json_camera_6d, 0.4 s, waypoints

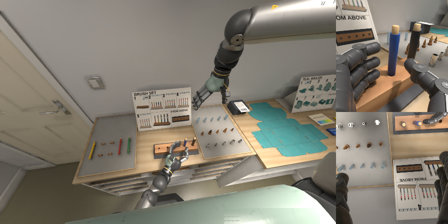R 202 -46 541, 0 67 74, -99 10 -9, 126, tips 0 -75 145, 23 74 147, 0 74 147, -23 74 147. L 88 217 694, 55 -62 56, 83 41 -37, 35, tips 0 27 145, 23 -25 147, 0 -25 147, -23 -25 147. Base. Head -8 48. Camera 750, 0 -67 -75
{"right": {"position": [0.202, -0.046, 0.541], "rotation": [0.139, 0.737, -0.662, -0.990, 0.103, -0.093], "gripper": 0.126, "thumb": [0.000, -0.075, 0.145], "index": [0.023, 0.074, 0.147], "middle": [0.000, 0.074, 0.147], "ring": [-0.023, 0.074, 0.147]}, "left": {"position": [0.088, 0.217, 0.694], "rotation": [0.001, -0.665, -0.747, 0.835, 0.412, -0.366], "gripper": 0.035, "thumb": [0.000, 0.027, 0.145], "index": [0.023, -0.025, 0.147], "middle": [0.000, -0.025, 0.147], "ring": [-0.023, -0.025, 0.147]}, "base": [0.000, 0.000, 0.000], "head": [-0.140, 0.839]}

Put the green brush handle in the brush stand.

{"right": {"position": [0.202, -0.046, 0.541], "rotation": [0.139, 0.737, -0.661, -0.990, 0.104, -0.093], "gripper": 0.126, "thumb": [0.000, -0.075, 0.145], "index": [0.023, 0.074, 0.147], "middle": [0.000, 0.074, 0.147], "ring": [-0.023, 0.074, 0.147]}, "left": {"position": [-0.020, 0.199, 0.675], "rotation": [0.022, -0.712, -0.702, 0.925, 0.281, -0.256], "gripper": 0.035, "thumb": [0.000, 0.027, 0.145], "index": [0.023, -0.025, 0.147], "middle": [0.000, -0.025, 0.147], "ring": [-0.023, -0.025, 0.147]}, "base": [0.000, 0.000, 0.000], "head": [-0.140, 0.839]}
